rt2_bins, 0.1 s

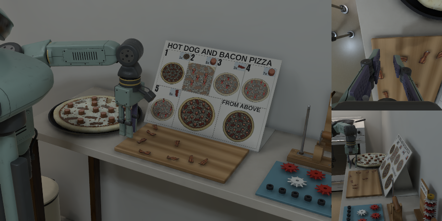R 611 -125 71, 0 1 -100, 100 -8 0, 27. Camera -501 -775 711, 82 39 -41, 44 -90 3

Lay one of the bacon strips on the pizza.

0 123 115 124 128 128 135 198
